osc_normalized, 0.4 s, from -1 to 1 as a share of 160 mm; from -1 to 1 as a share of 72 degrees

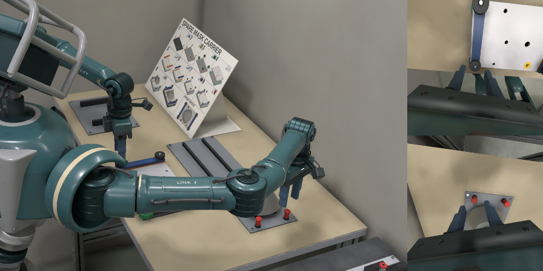R 573 -389 76, 1 1 -100, -100 6 -1, 42. L 392 73 91, 0 1 -100, -52 -85 -1, 43. Base. Camera -584 -1004 1002, 68 54 -50, 65 -76 6

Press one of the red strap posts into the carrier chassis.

[0.004, -0.001, -0.041, 0.001, 0.003, 0.000, 0.23, 0.000, 0.000, 0.000, 0.000, 0.000, 0.000, 0.22, 0.000, 0.000, 0.000]
